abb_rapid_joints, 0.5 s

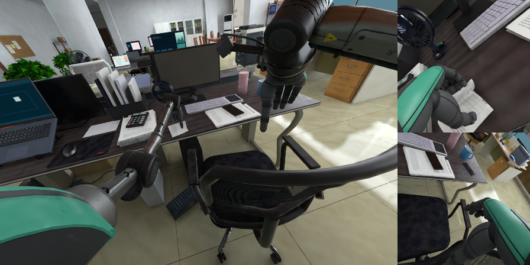R joints 110 12 -74 94 -119 100 -105, 529 70 1023, 0 0 -100, 100 0 0, 96, tips 15 -12 123, 21 106 124, 4 106 125, -13 107 122, -28 104 102. L joints 62 26 4 54 -1 -71 26, 684 525 795, 2 0 -100, -72 -70 -2, 54, tips 15 -12 125, 21 -81 125, 4 -82 125, -13 -82 122, -28 -84 109. Torso joints 165. Camera 180 48 1221, 65 47 -60, 50 -86 -12
T_ROB_R: MoveAbsJ [109.8,11.8,-73.5,93.8,-119.4,100.2,-105.1], vmax, fine, tool0;
T_ROB_R: g_MoveTo 96.0;
T_ROB_R: Set_thumb [14.9,-12.0,123.1];
T_ROB_R: Set_index [21.1,105.6,124.2];
T_ROB_R: Set_middle [3.9,106.3,125.3];
T_ROB_R: Set_ring [-12.6,106.7,121.6];
T_ROB_R: Set_little [-28.2,104.3,102.2];
T_ROB_L: MoveAbsJ [61.8,26.4,3.8,54.2,-0.7,-71.3,26.1], vmax, fine, tool0;
T_ROB_L: g_MoveTo 54.2;
T_ROB_L: Set_thumb [15.0,-12.1,124.6];
T_ROB_L: Set_index [21.3,-80.9,125.4];
T_ROB_L: Set_middle [4.1,-81.6,125.5];
T_ROB_L: Set_ring [-12.6,-82.2,121.5];
T_ROB_L: Set_little [-27.7,-83.6,109.5];
Set_torso [165.5];

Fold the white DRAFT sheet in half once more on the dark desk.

T_ROB_L: MoveAbsJ [59.0,28.5,5.8,57.9,1.3,-72.7,24.0], vmax, fine, tool0;
T_ROB_L: g_MoveTo 53.6;
T_ROB_L: Set_thumb [15.2,-12.2,124.7];
T_ROB_L: Set_index [21.3,-81.0,125.7];
T_ROB_L: Set_middle [4.1,-81.7,125.5];
T_ROB_L: Set_ring [-12.5,-81.7,121.8];
T_ROB_L: Set_little [-27.3,-83.9,109.2];
